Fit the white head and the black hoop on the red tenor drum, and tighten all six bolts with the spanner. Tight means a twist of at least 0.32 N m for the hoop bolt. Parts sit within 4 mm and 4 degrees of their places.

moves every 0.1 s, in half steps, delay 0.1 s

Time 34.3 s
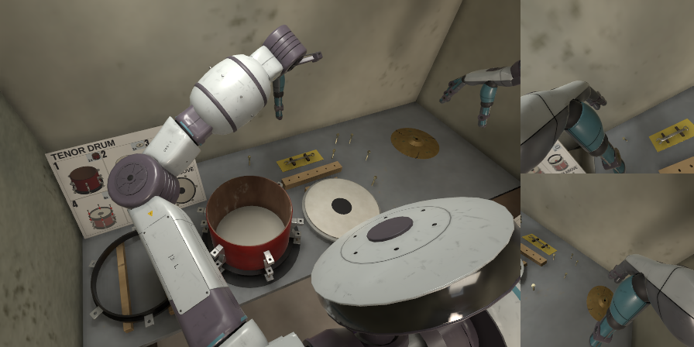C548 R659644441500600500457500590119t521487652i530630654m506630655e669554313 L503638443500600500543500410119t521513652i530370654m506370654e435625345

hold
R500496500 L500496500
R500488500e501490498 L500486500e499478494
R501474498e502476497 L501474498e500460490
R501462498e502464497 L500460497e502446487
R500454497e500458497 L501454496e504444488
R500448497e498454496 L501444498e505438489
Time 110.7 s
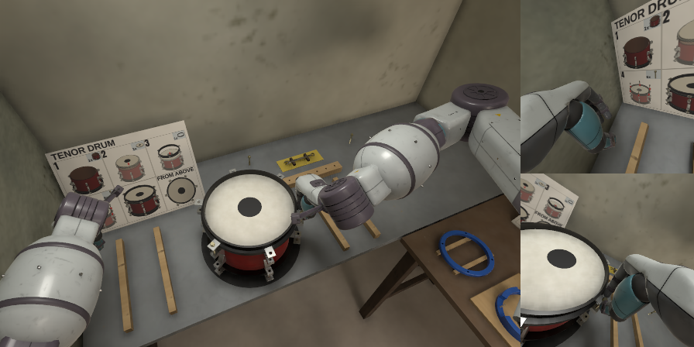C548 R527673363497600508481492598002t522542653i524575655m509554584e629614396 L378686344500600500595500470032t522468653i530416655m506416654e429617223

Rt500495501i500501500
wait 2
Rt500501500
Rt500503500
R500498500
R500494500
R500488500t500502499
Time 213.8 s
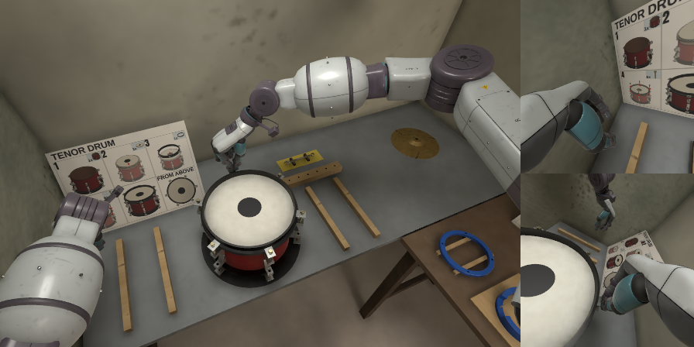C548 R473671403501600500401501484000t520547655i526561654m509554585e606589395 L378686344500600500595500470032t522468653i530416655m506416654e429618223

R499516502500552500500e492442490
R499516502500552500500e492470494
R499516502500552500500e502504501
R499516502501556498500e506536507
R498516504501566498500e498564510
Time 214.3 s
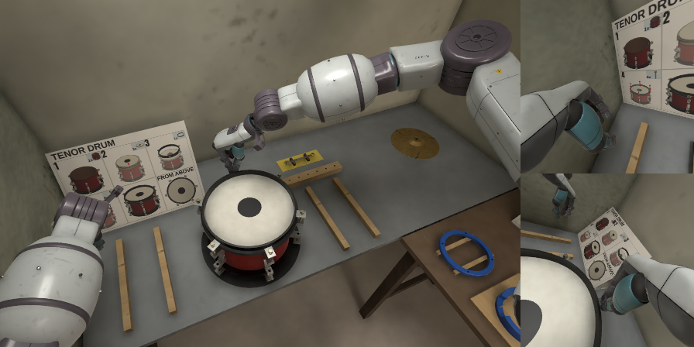C548 R473671403500600499405500532000t519547655i526561654m509554585e607579394 L378686344500600500595500470032t522468653i530416655m506416654e429618223

R498516504503574499500e491578509
R501516503503582499500e468560503
R501516503503594499500e439526494
R499516502503606499500e412508485
R497516501501614498500t502504499i499504502e389508477
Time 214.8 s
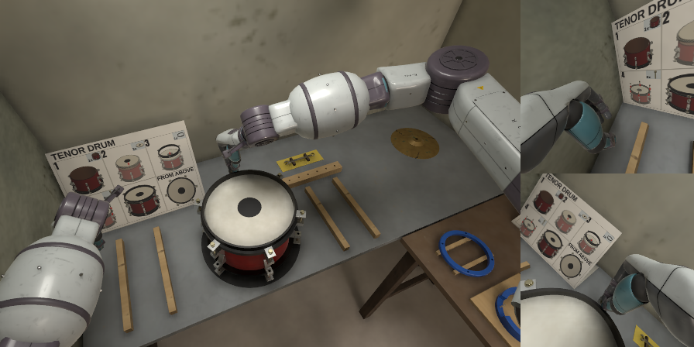C548 R474671403499600499439501579000t519547655i526561654m509554585e601591395 L378686344500600500595500470032t522468653i530416655m506416654e429617223

R497510501502608496500m500500501e389510473
R498500499503568495500i499504501m500500503
R500488500503516495500t505508498i501497500m500500504
R501484503502460496500t505509497i501494498m500500502
R505484504503418499500t504508498i501494499m500500499e579484519
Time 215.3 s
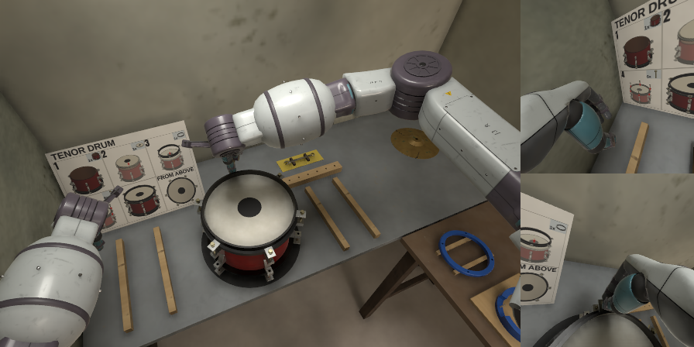C548 R474671404499600499513501599000t517549654i525565655m509554587e584592391 L378686344500600500595500470032t522468653i530416655m506416654e429617223

R507488503502398501500t503502499i500501500m499500500e600490522
R505492503499396502500m500500502e602494519
R502498505497404501500t503510497i501493498m500500502e586504514
R498496508498412504500t503514496i501487496m500500497
R497498507498420504500
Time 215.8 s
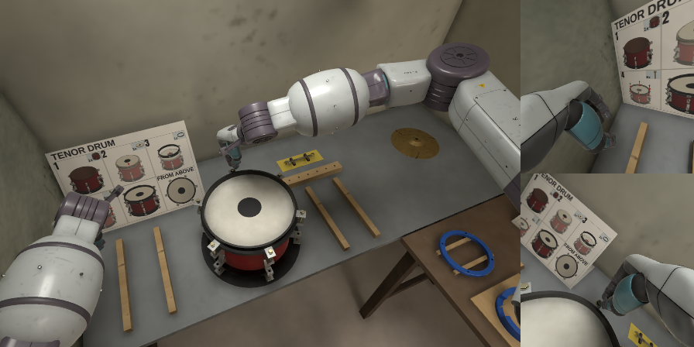C548 R475668405502600501436501577000t519550653i525565655m509554590e604589395 L378686344500600500595500470032t522468653i530416655m506416654e429617223

R497496505496430503500t502504499i500497499m500500496e536508503
R497496505496436503500t503501500i500501500m500500501
R496498505496436503500m500500503
R496500505497438501500t503509498i501492498
R493498506499438502500t503511497i502489497m500500499
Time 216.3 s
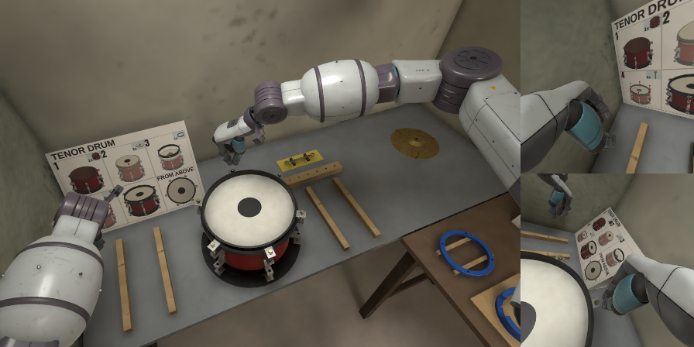C548 R474667406501600501404501529000t519550654i525566655m509554586e612593396 L378686344500600500595500470032t522468653i530416655m506416654e429617223

R492498503497440501500m500500496e485566500
R496498500497460501500t503506498i501494498
R498502499497484501500t502501499i499500500m500500501
Rm500500504
Rt502503499m500500506
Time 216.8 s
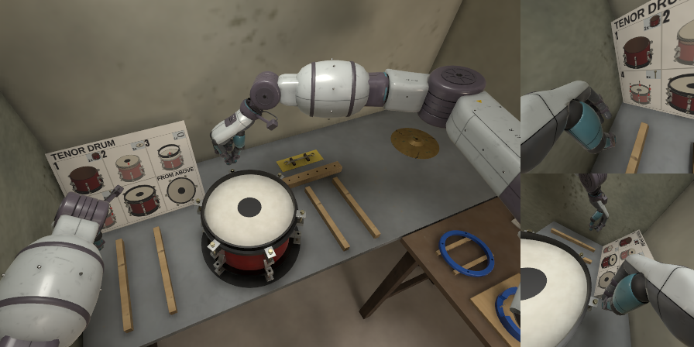C548 R473666406500600500401500483000t519549654i525563655m509554585e609603396 L378686344500600500595500470032t522468653i530416655m506416654e429617223

Rt503507499i501496499
Rt503509498i501493498m500500501
Rt503507498i501495498m500500498
R500502500t502502500i500499500m500500499
R502502501m500500501
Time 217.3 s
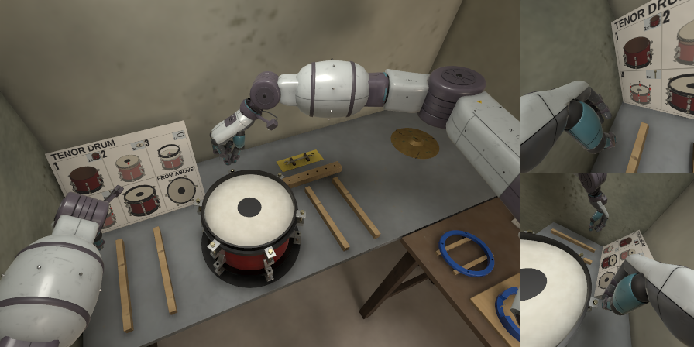C548 R472667406500600500401500483000t519550654i525564655m509554590e609603396 L378686344500600500595500470032t522468653i530416655m506416654e429617223

Ri500501500m500500503
hold
Rt502503499m500500502
R498502499
R501512489
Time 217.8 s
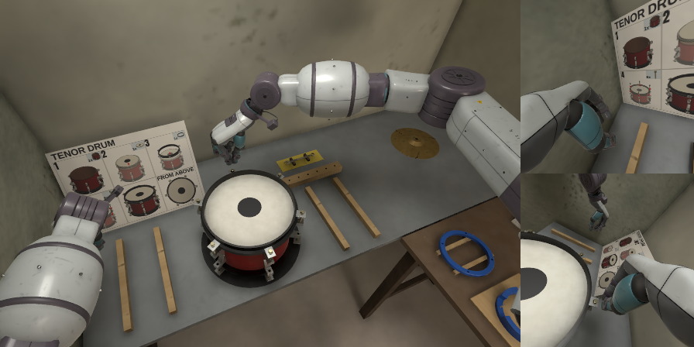C548 R473667406500600500401500483000t520548654i526563655m509554592e609603396 L378686344500600500595500470032t522468653i530416655m506416654e429617223

R502524477
R504532478500504500500
R502530490500512500500
R501520498500530500500
R502518501500548500500
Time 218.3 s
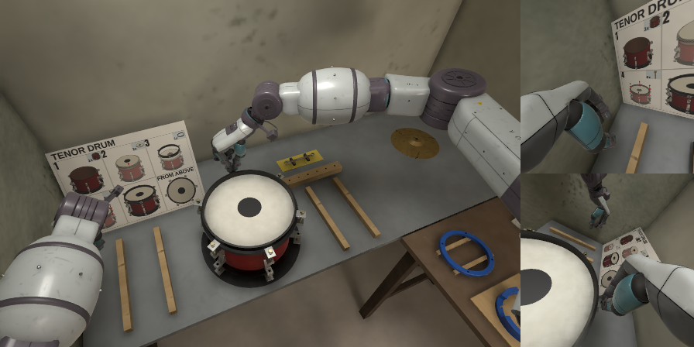C548 R473671403500600500401500490000t519548654i526563655m509554592e610604396 L378686344500600500595500470032t522468653i530416655m506416654e429617223

R502518501500560500500e513506501
R500518500498566499500e509540500
R502518501498570499500e499568497
R500518500501574498500e485582493
R500518500503584499500e467584489
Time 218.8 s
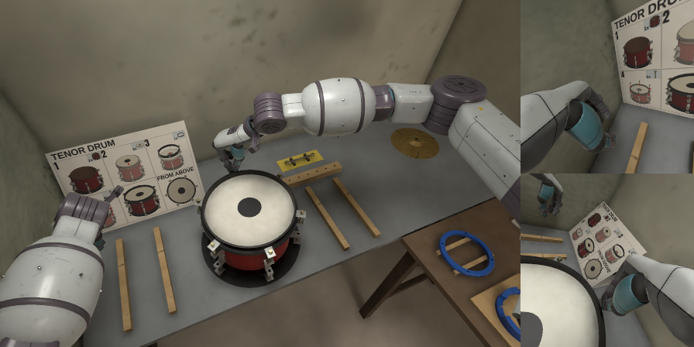C548 R473671403500600499408500538000t518548654i526563655m509554592e613609396 L378686344500600500595500470032t522468653i530416655m506416654e429617223

R502518501501594498500e449562487
R502518501501602498500e427534486
R500518500502606496500e406518483
R500510500502584496500m500500499e417510484
R498498499502544496500
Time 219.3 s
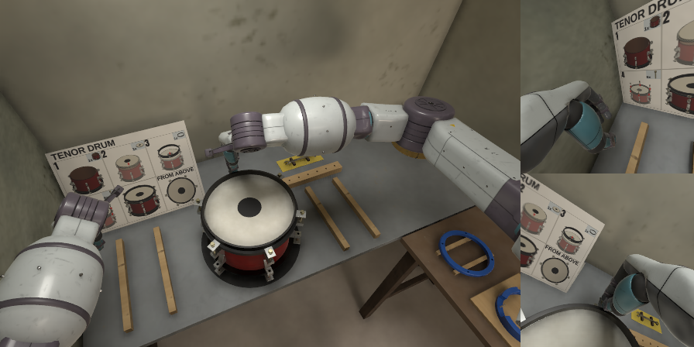C548 R474671403498600499475501597000t518549654i526563655m509554592e599621393 L378686344500600500595500470032t522468653i530416655m506416654e429617223

R505486503502492496500
R515476509503440497500m500500501
R521474512503430499500e578476517
R515484507502460501500
R504496502499488502500
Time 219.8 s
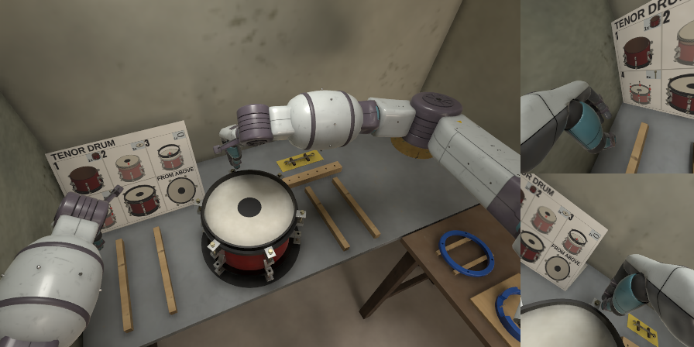C548 R476667405500600500452500588000t519548654i526563655m509554593e603619394 L378686344500600500595500470032t522468653i530416655m506416654e429617223

hold
hold
hold
hold
R504498502
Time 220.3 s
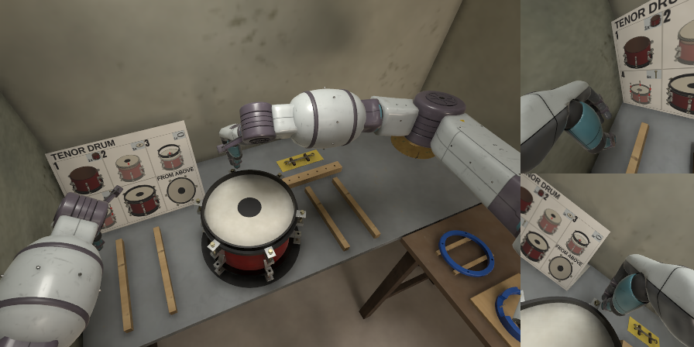C548 R476667405500600500451500587000t519548654i526563655m509554593e605618395 L378686344500600500595500470032t522468653i530416655m506416654e429617223

R502498501
hold
hold
hold
hold
R502500501500494500500
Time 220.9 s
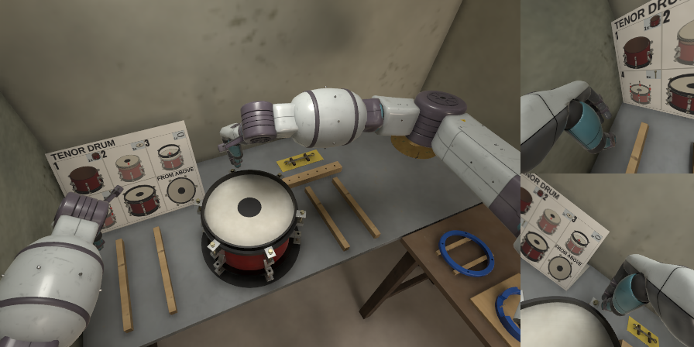C548 R476667405500600500451500587000t519548654i526563655m509554593e605618395 L378686344500600500595500470032t522468653i530416655m506416654e429617223

R499498502500466500500
R496494505500436500500
R493494506500420500500e542492504
R493498506499418502500e534492503
R491500505497420501500
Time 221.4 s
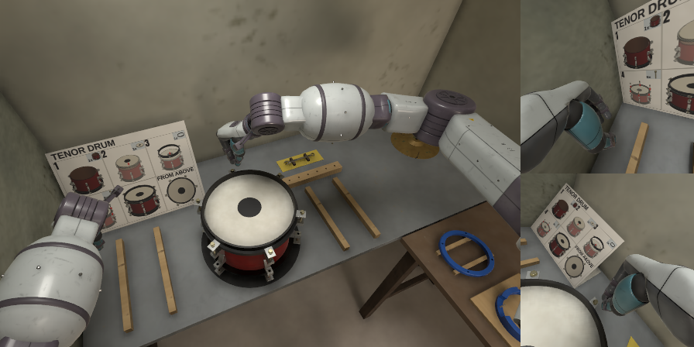C548 R476666406501600500422500563000t519548654i526563655m509554593e612617395 L378686344500600500595500470032t522468653i530416655m506416654e429617223

R491500505497424501500e508492502
R490498502497424503500e493494501
R490498502498426504500
R491500500499424502500
R492502498498422499500
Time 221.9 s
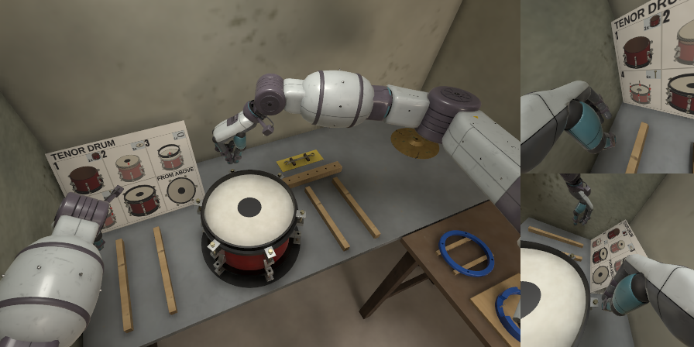C548 R474666406501600500400501505000t519548654i526563655m509554593e612616396 L378686344500600500595500470032t522468653i530416655m506416654e429617223

R489500495498420499500
R490502493498420499500
R490502493498418499500e409502482
R493500492498416499500e399490480
R493498490499416497500e394484473
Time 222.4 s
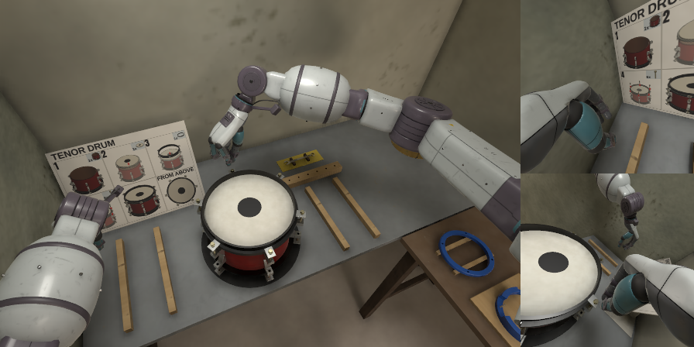C548 R472666405499600500426500433000t519548654i526563655m509554593e595620393 L378686344500600500595500470032t522468653i530416655m506416654e429617223

R496502489500418496500e392478467
R495498491501436498500e411474474
R496498494501466498500e452482484
R501500498
hold
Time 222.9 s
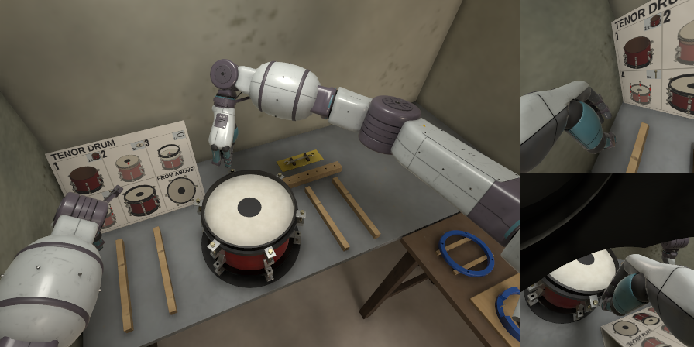C548 R471666403499600500475499403000t519548654i526563655m509554593e574616387 L378686344500600500595500470032t522468653i530416655m506416654e429617223

hold
R511518496
R520536494
R517542497501506498500
R506528501500518500500
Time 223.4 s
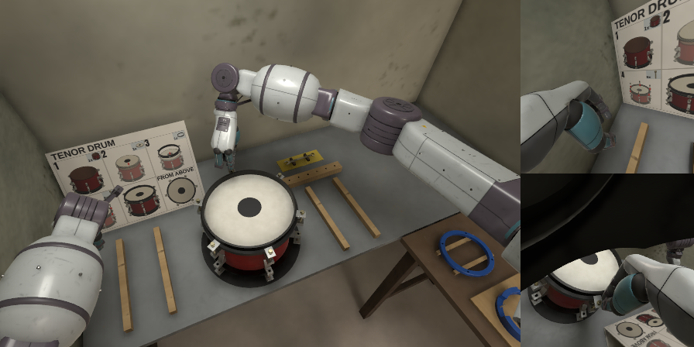C548 R473669402500600500476500403000t519548654i526563655m509554593e576618387 L378686344500600500595500470032t522468653i530416655m506416654e429617223

R502518501498552499500e562514518
R501518503498584499500e604516528
R502516505499598502500e619514529
R503516503499596502500m500500498e614496524
R503516504498588504500t504515497i501493498m500500496e597482519
